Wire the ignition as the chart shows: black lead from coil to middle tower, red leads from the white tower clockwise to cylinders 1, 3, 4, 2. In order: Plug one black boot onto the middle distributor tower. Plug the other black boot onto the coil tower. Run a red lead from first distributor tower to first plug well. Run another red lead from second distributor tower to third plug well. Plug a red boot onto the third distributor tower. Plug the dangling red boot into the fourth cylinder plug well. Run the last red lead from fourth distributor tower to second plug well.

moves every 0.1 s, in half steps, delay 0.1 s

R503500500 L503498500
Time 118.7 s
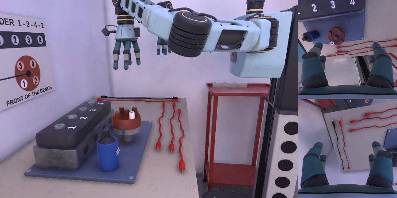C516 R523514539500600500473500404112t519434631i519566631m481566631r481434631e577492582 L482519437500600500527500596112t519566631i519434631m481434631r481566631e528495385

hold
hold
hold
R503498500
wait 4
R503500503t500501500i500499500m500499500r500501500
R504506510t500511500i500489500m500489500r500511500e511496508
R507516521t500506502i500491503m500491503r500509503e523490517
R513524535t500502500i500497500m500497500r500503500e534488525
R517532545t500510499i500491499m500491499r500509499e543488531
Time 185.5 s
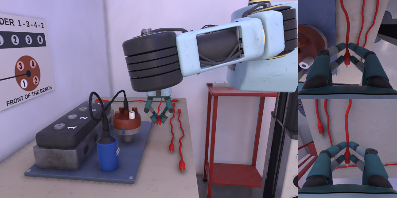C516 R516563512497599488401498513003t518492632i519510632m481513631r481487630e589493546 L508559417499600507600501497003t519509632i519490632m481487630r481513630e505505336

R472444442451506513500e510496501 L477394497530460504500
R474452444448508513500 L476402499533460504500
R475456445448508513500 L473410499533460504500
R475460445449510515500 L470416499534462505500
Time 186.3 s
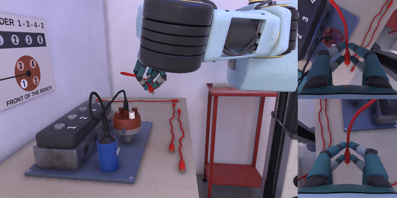C516 R508549495482581444403494523002t518492632i519510632m481513631r481487630e591494546 L500531418486592536593501536003t518509632i519490632m481487630r481513630e512496323

R481458425452518518500 L431436482534464519500
R484460425454520516500 L423440481533466521500
R484462425454522516500 L418444481533468524500
R485462424456524516500 L412450478534468525500
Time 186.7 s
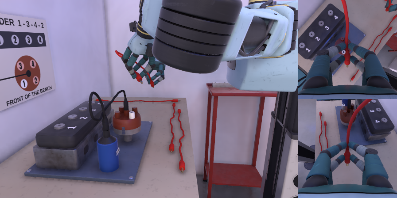C516 R504542483470563428406493532002t518492632i519510632m481513631r481487630e592496547 L489521416470583547585500553003t518509632i519490632m481487630r481513630e517495317

R485464424456526516500 L408456474534472528500
R485466421456528516500 L405464471536474529500
R485470418459530516500 L406476470537480534500
R486474417462532516500e487540496 L408488468537484534500
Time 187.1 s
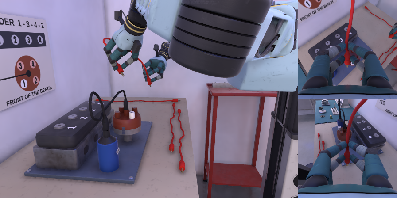C516 R501536471456542420411494546002t518492632i519510632m481512631r481487630e593498547 L474514413452568555576500566003t518509632i519490632m481487630r481513630e522496312

R485480412466536515500 L409496467537490536500
R485482407469540514500 L409502464536492538500
R483484397473544513500e416510483 L410504463537494539500
R486490388479548513500e375486470 L412506459537496539500
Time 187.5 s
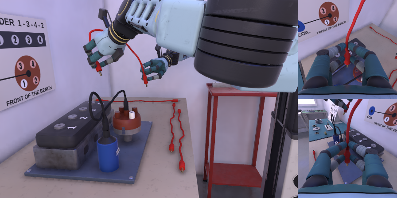C516 R497532458440523424421498561002t518492632i519510632m481512631r481487630e590503546 L459511409437547562570500571003t518509632i519490632m481487630r481513630e529499307

R489494386487550513500 L413506457537500539500
R490502387493550513500e322482421 L415508456536502538500e507522496
R492504394496552513500t500526484i500464476m500469480r500530481e318490392 L420512453533512535500
R495504397496552513500t500522487i500469481m500474485r500525486e319496362 L432518453527522529500e492530509
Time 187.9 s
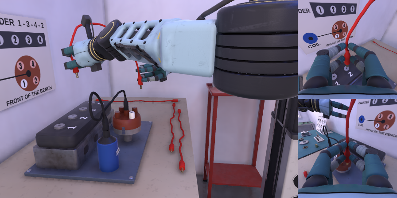C516 R494530441421512439439500579002t518492632i519510632m481512630r481488630e569502540 L444511402429520568569500572003t518509632i519490632m481487630r481513630e532502305

R496504404496552513500t500518490i500474486m500480490r500519490e337510341 L449530455519534521500e483512512
R498502408496552513500t500514493i500480491m500486494r500513494e361518328 L463540458513540513500
R498502419496552513500t500510496i500487495m500493498r500507498e392526327 L474550464507546507500e459488524
R496502432494552511500t500509496i500488495m500494498r500506498e420532333 L484564470503550503500
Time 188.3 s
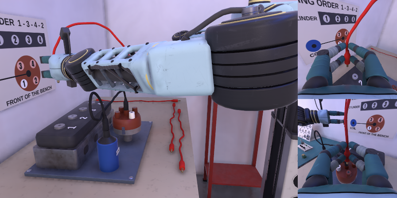C516 R491531427408505462462499593003t518491632i519510632m481511630r481488630e543502519 L435514396438502579579501562003t518509632i519490631m481488630r481513630e530504307

R497508446494552509500 L490582479500548500500e443500544
R492516459497552506500e467546365 L496598484499542499500e440510553
R490528470499546501500 L499604493499532499500r500465477e444514554
R488536480500540500500 L501596499497522500500
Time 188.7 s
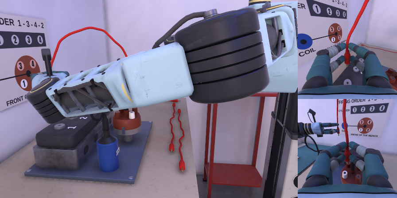C516 R490532418401500488488500599003t518491632i519511632m481512631r481488630e533508495 L433526392460500592592500540003t518509632i519490631m481488630r481513630e522504313

R491546489 L501582501e459514544
R493548496500514500500 L503564503499506501500
R497542500 L503546503
R500532503 L503532503
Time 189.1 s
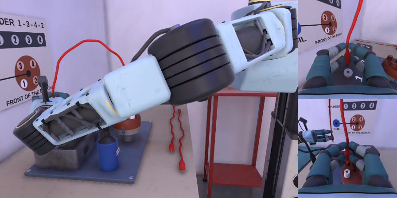C516 R487539415400500506506500600003t518491632i519511632m481512631r481488630e532515483 L432541391470500595595501530003t518509632i519490631m481488630r481513630e515507320

R500518503
hold
hold
hold
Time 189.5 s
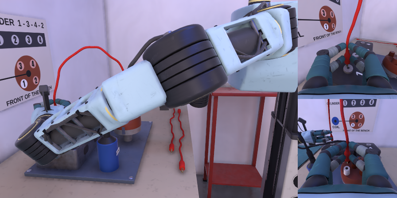C516 R487542415400500506506500600003t518491632i519511632m481512631r481488630e533516483 L432545391470500595595501530003t518509632i519490631m481488630r481513630e515508321

L503498503
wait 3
L503496503
R504500504 L504496504
hold
hold
